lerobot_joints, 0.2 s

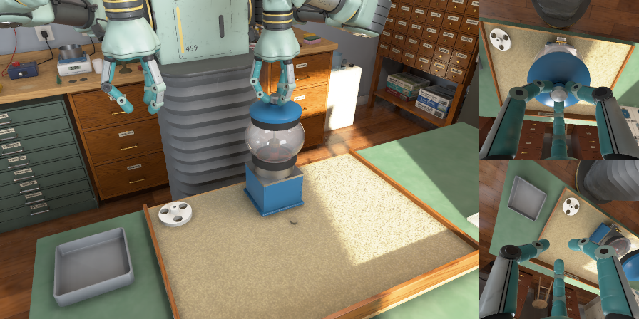R joints 111 41 -90 95 -119 128 98, 498 -223 1137, 0 0 -100, -5 100 0, 36, tips 0 -26 147, 22 13 147, -22 13 147. L joints 92 21 -70 103 -139 142 159, 455 65 1084, 0 0 -100, -66 76 0, 23, tips 0 20 147, 17 -9 147, -17 -10 146. Torso joints 380. Base. Camera 1120 -246 1393, -80 26 -55, 33 94 -3
{"right_j1.pos": 110.6, "right_j2.pos": 40.5, "right_j3.pos": -89.6, "right_j4.pos": 95.0, "right_j5.pos": -118.7, "right_j6.pos": 127.9, "right_j7.pos": 97.6, "right_grip.pos": 25, "right_thumb_x.pos": 0.0, "right_thumb_y.pos": -26.2, "right_thumb_z.pos": 146.7, "right_index_x.pos": 22.3, "right_index_y.pos": 12.7, "right_index_z.pos": 146.6, "right_middle_x.pos": -22.2, "right_middle_y.pos": 12.8, "right_middle_z.pos": 146.6, "left_j1.pos": 91.9, "left_j2.pos": 20.9, "left_j3.pos": -70.0, "left_j4.pos": 103.2, "left_j5.pos": -138.9, "left_j6.pos": 141.9, "left_j7.pos": 159.2, "left_grip.pos": 16, "left_thumb_x.pos": 0.0, "left_thumb_y.pos": 19.6, "left_thumb_z.pos": 146.7, "left_index_x.pos": 17.0, "left_index_y.pos": -8.9, "left_index_z.pos": 146.5, "left_middle_x.pos": -16.7, "left_middle_y.pos": -9.9, "left_middle_z.pos": 146.1, "t1.pos": 379.6, "forward.pos": 0.0, "left.pos": 0.0, "turn_left.pos": 0.0}

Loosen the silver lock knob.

{"right_j1.pos": 110.6, "right_j2.pos": 40.6, "right_j3.pos": -89.6, "right_j4.pos": 95.0, "right_j5.pos": -118.7, "right_j6.pos": 127.9, "right_j7.pos": 97.6, "right_grip.pos": 25, "right_thumb_x.pos": 0.0, "right_thumb_y.pos": -26.2, "right_thumb_z.pos": 146.7, "right_index_x.pos": 22.7, "right_index_y.pos": 12.8, "right_index_z.pos": 146.7, "right_middle_x.pos": -22.6, "right_middle_y.pos": 12.9, "right_middle_z.pos": 146.7, "left_j1.pos": 92.5, "left_j2.pos": 21.1, "left_j3.pos": -70.5, "left_j4.pos": 103.1, "left_j5.pos": -137.3, "left_j6.pos": 140.3, "left_j7.pos": 153.8, "left_grip.pos": 7, "left_thumb_x.pos": 0.0, "left_thumb_y.pos": 18.1, "left_thumb_z.pos": 145.7, "left_index_x.pos": 15.0, "left_index_y.pos": -7.4, "left_index_z.pos": 145.5, "left_middle_x.pos": -15.2, "left_middle_y.pos": -8.4, "left_middle_z.pos": 145.1, "t1.pos": 379.6, "forward.pos": 0.1, "left.pos": -0.2, "turn_left.pos": 0.0}
